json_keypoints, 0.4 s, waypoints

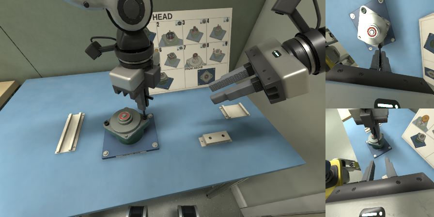R 329 -117 206, 12 76 -64, 99 -16 0, 30. L 355 49 142, 0 0 -100, 90 -43 0, 5. Base. Camera 118 -1 391, 66 0 -75, -1 -100 0
{"right": {"points": [314.5, -207.5, 282.8, 304.3, -112.8, 205.6, 353.3, -120.6, 205.5]}, "left": {"points": [354.7, 48.3, 261.6, 366.5, 43.3, 141.6, 343.7, 54.3, 141.6]}, "base": [0.0, 0.0, 0.000]}

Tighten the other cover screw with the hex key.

{"right": {"points": [314.9, -207.4, 282.9, 304.4, -112.8, 205.7, 353.4, -120.5, 205.5]}, "left": {"points": [353.9, 50.5, 261.6, 357.1, 40.7, 141.6, 351.2, 59.8, 141.6]}, "base": [-0.2, 0.0, 0.000]}
